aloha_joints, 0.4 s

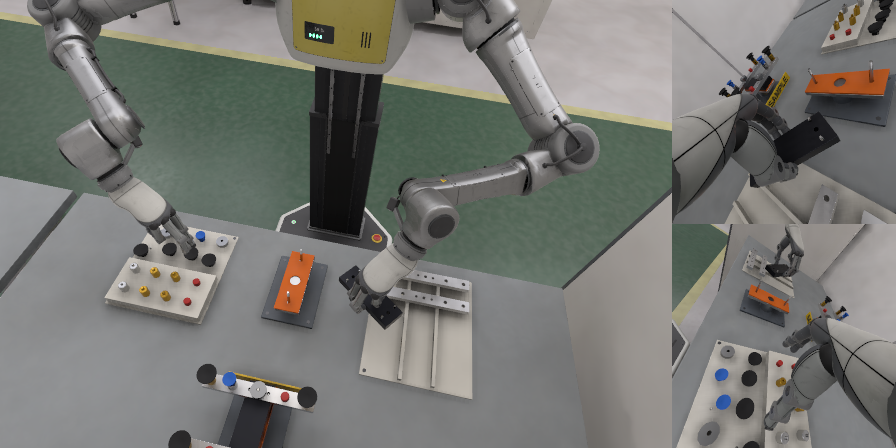R joints 32 71 -50 116 85 -46 -26, 540 -289 133, 0 0 -100, 37 93 0, 104, tips 9 -10 133, 26 112 135, 6 113 135, -11 43 72. L joints 31 52 -56 117 35 -55 31, 571 174 100, 0 1 -100, -79 62 0, 44, tips 14 -21 134, 26 -81 135, 7 -81 135, -11 -47 60. Torso joints 891. Base. Camera 968 138 860, -59 -8 -80, -20 98 5
[0.536, 0.904, -0.970, 2.049, 0.609, -0.960, 0.543, 0.42, 0.014, -0.021, 0.134, 0.026, -0.081, 0.135, 0.007, -0.081, 0.135, -0.011, -0.047, 0.060, 0.566, 1.234, -0.868, 2.024, 1.488, -0.807, -0.461, 1.00, 0.009, -0.010, 0.133, 0.026, 0.112, 0.135, 0.006, 0.113, 0.135, -0.011, 0.043, 0.072, 0.891, 0.000, 0.000, 0.000]

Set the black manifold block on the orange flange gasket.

[0.678, 0.881, -1.058, 2.048, 0.825, -0.908, 0.301, 0.28, 0.017, -0.053, 0.125, 0.024, -0.065, 0.132, 0.006, -0.064, 0.130, -0.011, -0.046, 0.060, 0.565, 1.235, -0.868, 2.024, 1.487, -0.806, -0.461, 1.00, 0.009, -0.010, 0.133, 0.026, 0.112, 0.135, 0.007, 0.113, 0.135, -0.011, 0.043, 0.072, 0.891, 0.000, 0.000, 0.000]
